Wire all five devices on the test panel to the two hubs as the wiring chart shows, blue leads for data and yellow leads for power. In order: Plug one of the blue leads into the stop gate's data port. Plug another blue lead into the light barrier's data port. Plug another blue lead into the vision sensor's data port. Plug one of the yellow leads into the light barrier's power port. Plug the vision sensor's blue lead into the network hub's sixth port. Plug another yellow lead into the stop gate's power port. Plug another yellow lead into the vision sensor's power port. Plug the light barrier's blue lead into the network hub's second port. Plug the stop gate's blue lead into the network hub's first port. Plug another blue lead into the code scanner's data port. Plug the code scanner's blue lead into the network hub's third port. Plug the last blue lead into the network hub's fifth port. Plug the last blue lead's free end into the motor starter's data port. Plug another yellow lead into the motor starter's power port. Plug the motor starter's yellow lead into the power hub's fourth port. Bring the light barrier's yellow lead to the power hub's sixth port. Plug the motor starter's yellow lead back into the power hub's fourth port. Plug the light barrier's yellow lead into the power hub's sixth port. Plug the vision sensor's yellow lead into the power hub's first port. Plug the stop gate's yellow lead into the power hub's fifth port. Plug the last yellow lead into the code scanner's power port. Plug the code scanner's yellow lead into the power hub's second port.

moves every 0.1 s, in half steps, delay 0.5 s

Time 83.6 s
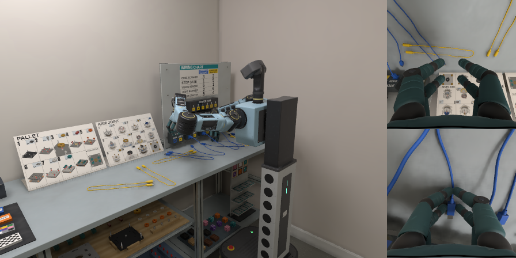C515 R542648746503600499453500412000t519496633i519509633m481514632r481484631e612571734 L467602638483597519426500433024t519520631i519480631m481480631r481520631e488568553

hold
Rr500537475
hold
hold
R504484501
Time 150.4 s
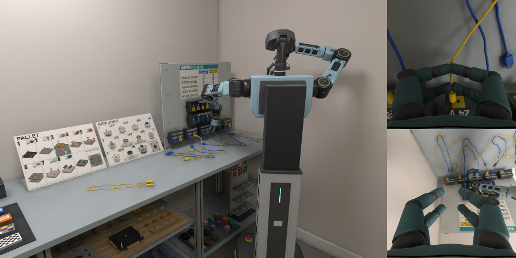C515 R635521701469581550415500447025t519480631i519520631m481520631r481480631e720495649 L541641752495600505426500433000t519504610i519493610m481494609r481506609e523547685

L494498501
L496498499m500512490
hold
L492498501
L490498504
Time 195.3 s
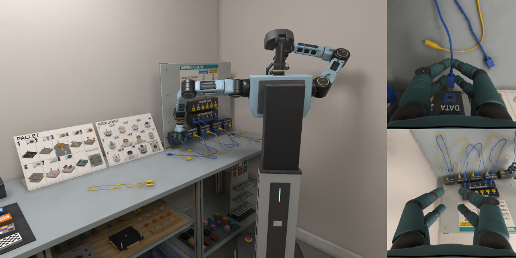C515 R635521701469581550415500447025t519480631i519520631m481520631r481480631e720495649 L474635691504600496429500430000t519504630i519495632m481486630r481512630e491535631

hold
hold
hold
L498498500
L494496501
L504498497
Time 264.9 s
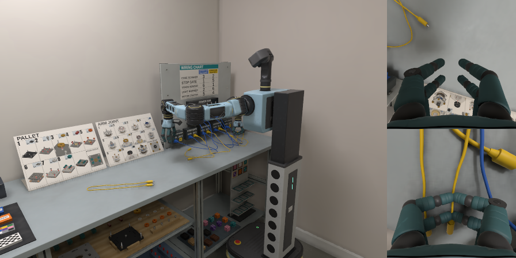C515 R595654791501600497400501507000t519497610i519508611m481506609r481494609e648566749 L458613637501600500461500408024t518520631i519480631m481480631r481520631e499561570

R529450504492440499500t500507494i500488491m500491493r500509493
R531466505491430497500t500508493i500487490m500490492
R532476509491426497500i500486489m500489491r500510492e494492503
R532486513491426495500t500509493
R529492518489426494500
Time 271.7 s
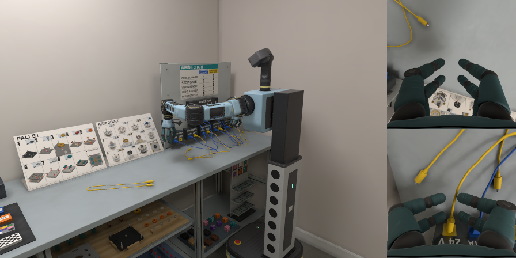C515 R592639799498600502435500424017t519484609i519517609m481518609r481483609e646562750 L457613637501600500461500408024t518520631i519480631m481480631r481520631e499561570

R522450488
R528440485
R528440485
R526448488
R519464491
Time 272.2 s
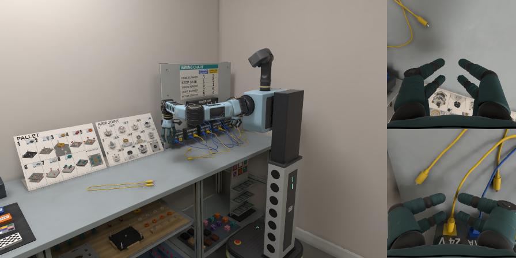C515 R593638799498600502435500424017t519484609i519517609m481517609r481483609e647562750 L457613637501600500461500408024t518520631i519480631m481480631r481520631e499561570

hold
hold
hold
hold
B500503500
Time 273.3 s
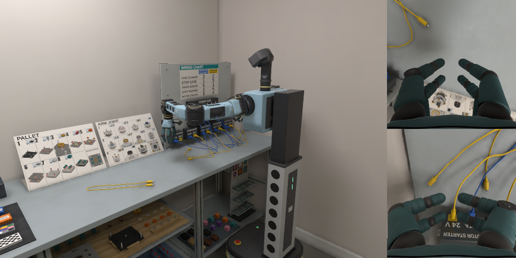C515 R598626796498600502435500424017t519484609i519517609m481517609r481483609e657556749 L458613637500600500461500408024t518520631i519480631m481480631r481520631e499561570

hold
hold
hold
hold
hold
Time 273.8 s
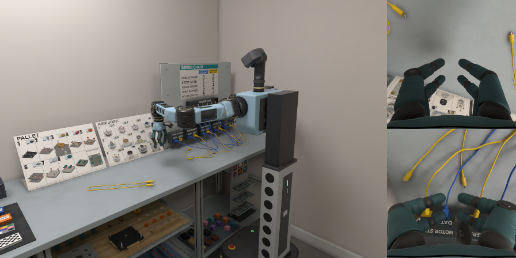C515 R582625783499600502436501423017t519484609i519517609m481517609r481483609e643556738 L443614621501600501462501408024t518520631i519480631m481480631r481520631e487561557

hold
hold
hold
hold
hold
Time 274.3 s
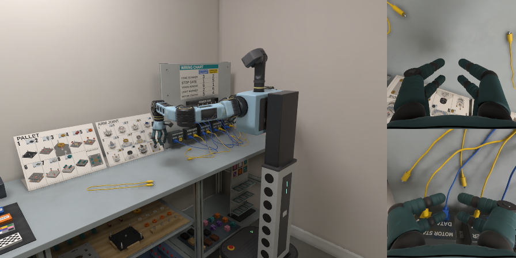C515 R583626784498600502436500423017t519484609i519517609m481517609r481483609e642556737 L445613623500600500462500408024t518520631i519480631m481480631r481520631e486561556

hold
R512494500500508500500
R525492504500518500500
R542492508498530498500
R552496510498540498500
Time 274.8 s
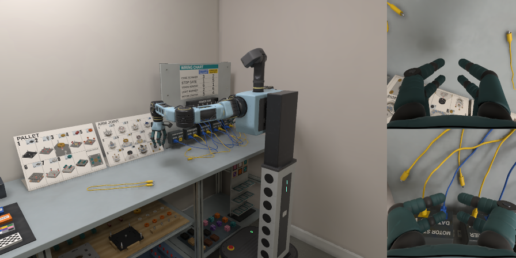C515 R583626783498600502436500423017t519484609i519517609m481517609r481483609e642556737 L444613622501600500462500408024t518520631i519480631m481480631r481520631e486561556

R563498514498552498500
R572502517497558496500
R578510520495564497500
R580522520495564497500
R574540519496560499500
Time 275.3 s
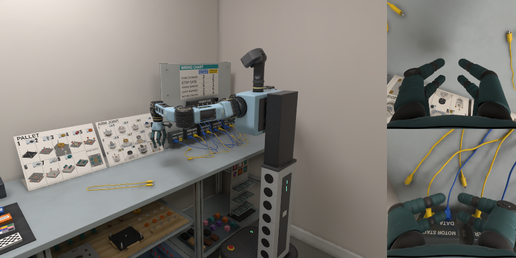C515 R587625784499600502428500431017t519484609i519517609m481517609r481483609e646556737 L444613622501600500462500408024t518520631i519480631m481480631r481520631e486561556

R568556518498554498500
R553566516498544498500e500516500
R540568512498532498500
R523562506500520500500
R515554504
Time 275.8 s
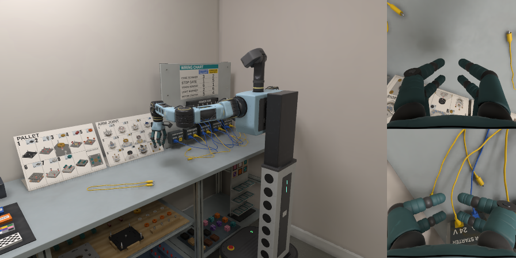C515 R599626787500600499407500463017t519484609i519517609m481517609r481483609e651557735 L444613622501600500462500408024t518520631i519480631m481480631r481520631e486561556

R506536499
hold
R502504498
hold
hold
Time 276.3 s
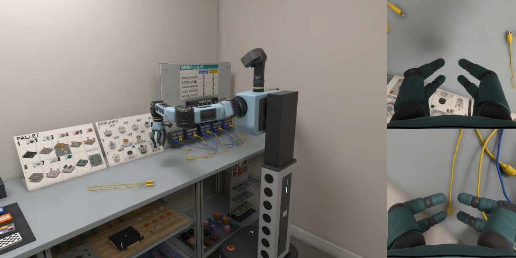C515 R609639791501600497400501493017t519484609i519517609m481517609r481483609e652561735 L444613622501600500462500408024t518520631i519480631m481480631r481520631e486561556

R499514508t500496500i500503500m500504500r500497500
R497530519
R497542521m500503500
R497546517500500500500
R499538508
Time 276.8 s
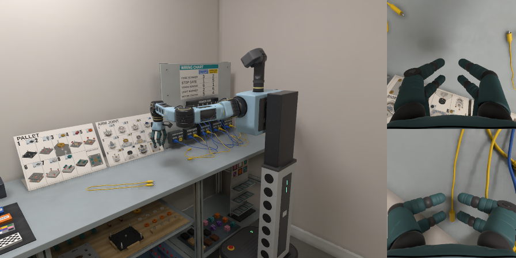C515 R610644791501600497400501494017t519484609i519517609m481517609r481483609e652562735 L444613622501600500462500408024t518520631i519480631m481480631r481520631e486561556

R500528502
R502516500
hold
hold
hold
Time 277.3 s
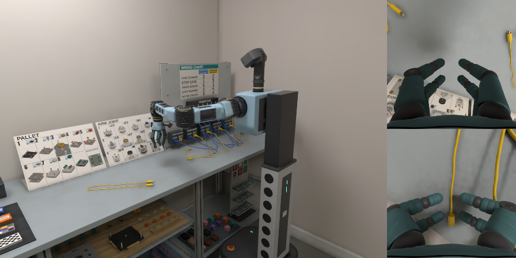C515 R610651794501600497400500494024t519480609i519520609m481520609r481480609e646566736 L444613622501600500462500408024t518520631i519480631m481480631r481520631e486561556

hold
Rt500505500i500495500m500495500r500505500
hold
R502500498t500505500i500495500m500495500r500505500
Rt500505500i500495500m500495500r500505500
Rt500505500i500495500m500495500r500505500
Rt500505500i500495500m500495500r500505500
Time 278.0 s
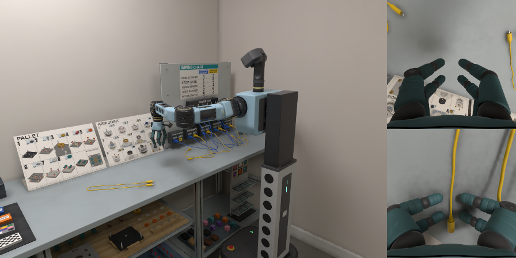C515 R609654795501600497400501494024t519480609i519520609m481520609r481480609e643569736 L444613622501600500462500408024t518520631i519480631m481480631r481520631e486561556

Rt500505500i500495500m500495500r500505500
Rt500505500i500495500m500495500r500505500
Rt500505500i500495500m500495500r500505500
Rt500505500i500495500m500501500r500499500
R502502498t500505500i500495500m500501499r500499499
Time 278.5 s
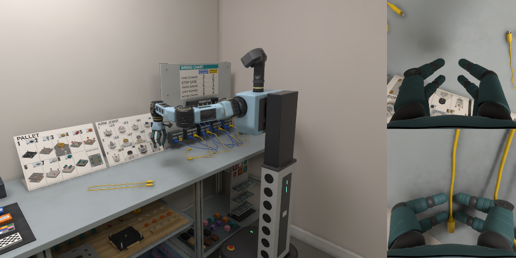C515 R609654795501600497400501494009t519488609i519513609m481513609r481487609e643569736 L444613622501600500462500408024t518520631i519480631m481480631r481520631e486561556

Rt500505499i500494499
Rt500505499
Ri500493498
Rt500504496i500494495m500496497r500504497
R502502498t500507494i500490492m500492495r500508495
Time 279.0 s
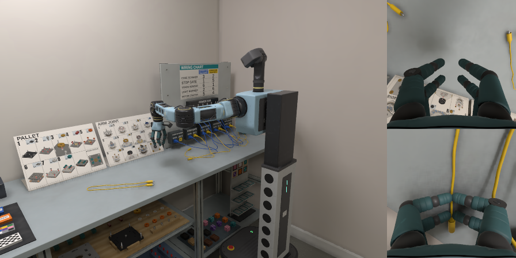C515 R609654795501600497400501494000t519494610i519507610m481509610r481491610e643569736 L444613622501600500462500408024t518520631i519480631m481480631r481520631e486561556

Rt500509491i500486488m500489492r500511492
R502500500t500508494i500489491m500492495r500508495
Rt500505496i500492494m500496498r500504498
Rt500504497i500493495m500498499r500502499
hold
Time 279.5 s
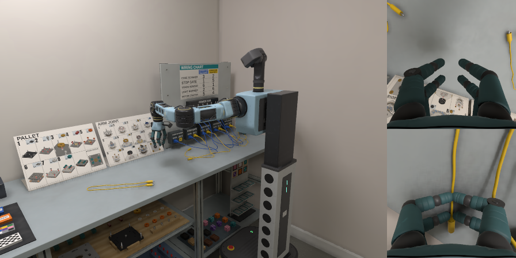C515 R609654794501600497400500494000t519496611i519507611m481509608r481491608e643569736 L444613622501600500462500408024t518520631i519480631m481480631r481520631e486561556

hold
hold
R502478498
R501456496
R498426490500496500500
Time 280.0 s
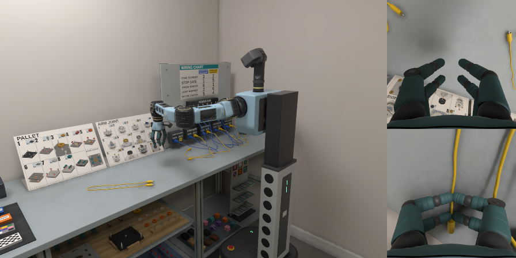C515 R609654795501600497400501494000t519496610i519507611m481508608r481493608e643569736 L444613622501600500462500408024t518520631i519480631m481480631r481520631e486561556

R495404483500492500500
R487384472500484500500t500505496i500492494m500497498r500503498
R480370463500476500500t500506496m500496498
R467366446502472500500t500506495i500491493m500496497r500504497e541452487
R457366432502470500500i500490493m500495497r500505497e533452489
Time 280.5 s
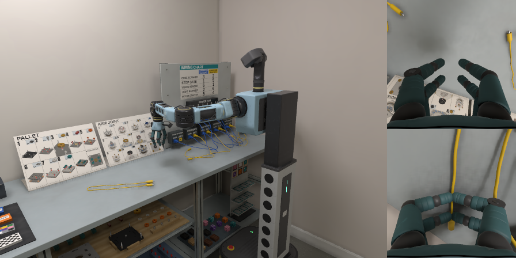C515 R609651795501600497400501494000t519496610i519507611m481507608r481493608e645567736 L444613622501600500462500408024t518520631i519480631m481480631r481520631e486561556

R444372418500472500500t500507494i500490492m500495496r500505496e523460490
R437380409500472500500i500489492m500494496r500506496
R428388406500476500500i500489491m500494495r500506495
R422396405500478500500t500508494i500488491m500493495r500507495
R418402404498478500500t500508493i500487490m500493494
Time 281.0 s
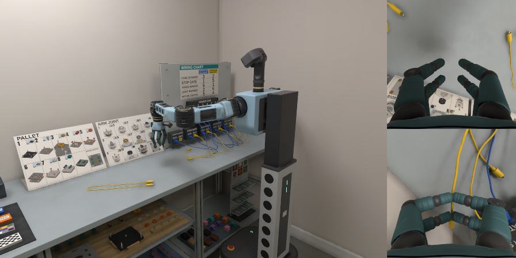C515 R606628789501600499402501482000t519496610i519507611m481507608r481493608e655558734 L444613622501600500462500408024t518520631i519480631m481480631r481520631e486561556

R411410401498478500500m500492494r500508494e453462509
R405416400498478500500t500509493i500487489
R399422399500476500500
R393434402500474500500
R388450404500472502500e406460505
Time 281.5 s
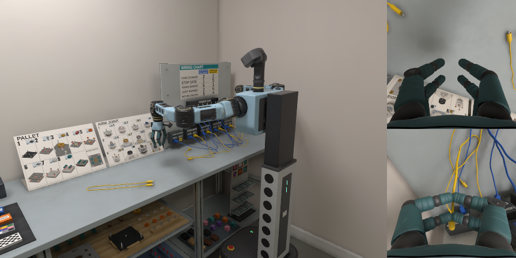C515 R593603771501600501407501464000t519496610i519507610m481506608r481494607e658551733 L444613622501600500462500408024t518520631i519480631m481480631r481520631e486561556

R388468417500474502500
R392484432500474502500
R402500455498478502500
R415514477498482502500
R435524496
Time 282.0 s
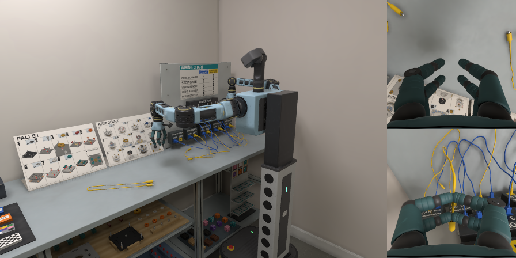C515 R573586751501600502414502449000t519496610i519507610m481506607r481494607e646543735 L444613622501600500462500408024t518520631i519480631m481480631r481520631e486561556

R455528507501494504500
R475520508
R491512506
Rt500508494i500488491m500494495r500506495
Rt500506496i500491494m500497498r500503498
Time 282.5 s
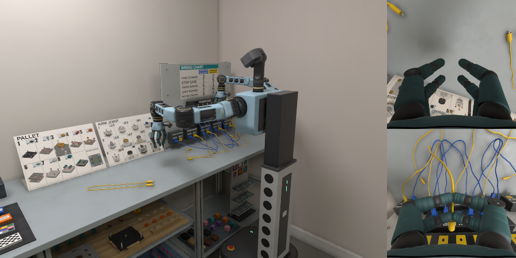C515 R551583739500600502424502435000t519496610i519507610m481506607r481494607e626539734 L444613622501600500462500408024t518520631i519480631m481480631r481520631e486561556

R502500500t500505496i500492494m500498498r500502498
hold
hold
hold
hold
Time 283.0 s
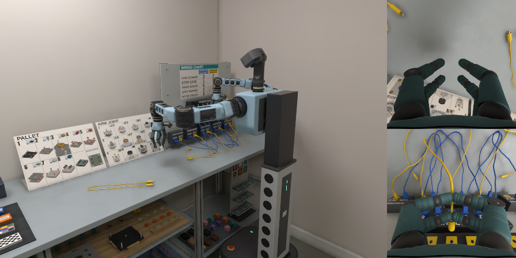C515 R545587740499600502425501433000t519496610i519507610m481506607r481494607e621540734 L444613622501600500462500408024t518520631i519480631m481480631r481520631e486561556

hold
R496496511502498502500
R487496522
R482494529502496502500
R480496529502498502500
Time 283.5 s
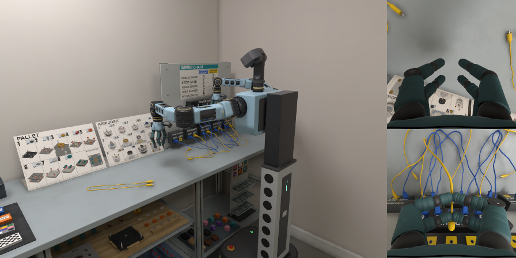C515 R545587740499600502425501433000t519496610i519507611m481506607r481494607e621540734 L444613622501600500462500408024t518520631i519480631m481480631r481520631e486561556

R483496523
R489496518
hold
hold
R502500502502500502500
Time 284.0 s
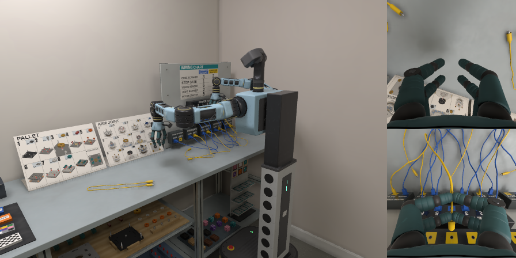C515 R542586744498600503427501432000t519496610i519507611m481506607r481494607e618541733 L444613622501600500462500408024t518520631i519480631m481480631r481520631e486561556

hold
hold
hold
R504498499
hold
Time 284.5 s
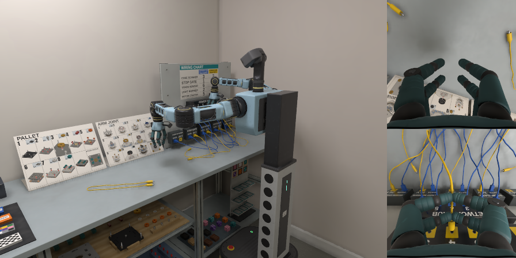C515 R540586747498600504427501432000t519496610i519507611m481506607r481494607e616541733 L444613622501600500462500408024t518520631i519480631m481480631r481520631e486561556

R506498499
R506498499
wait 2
Rt500506496m500497498r500503498
R501498504i500491494e493494497
R497498507m500496497
R493498509i500491493r500504497
